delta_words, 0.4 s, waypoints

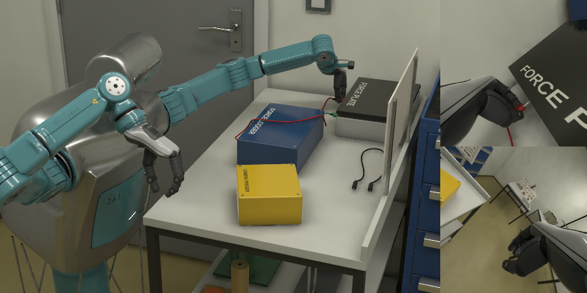R -128 726 1320, 1 99 -16, 88 -8 -47, 22, tips 15 28 124, 21 65 125, 4 65 125. L 371 887 2197, 11 99 -4, -37 0 -93, 8, tips 16 -34 124, 21 -57 125, 4 -58 124. Base. Camera 929, -1 43 90, 100 2 0

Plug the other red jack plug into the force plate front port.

R right 0 close 1t500500500i500500500m500500500 L right 6 near 3 tipaway 0 close 8t503474490i499518492m500508496
